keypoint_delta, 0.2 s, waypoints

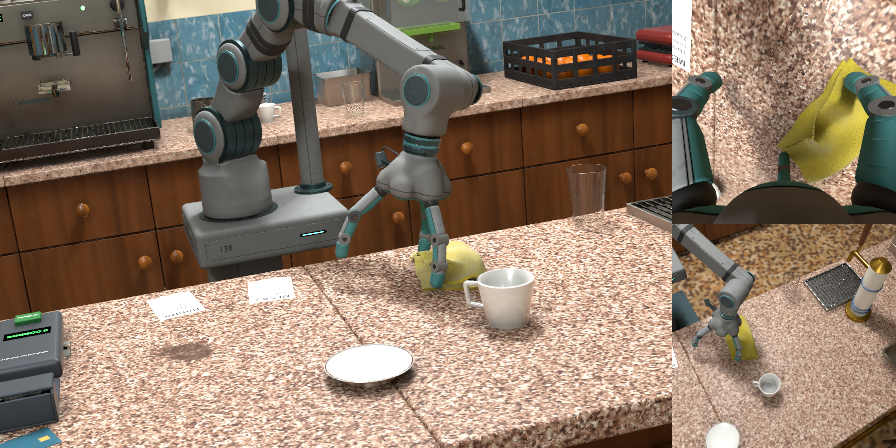R 54 527 1593, -25 97 0, 97 25 3, 177, tips 0 -99 179, 85 48 179, -86 50 179. Camera 561, -3 28 96, 99 10 0

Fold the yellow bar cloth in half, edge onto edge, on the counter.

R473447499546546501549468500t500500500i499501500m500500500
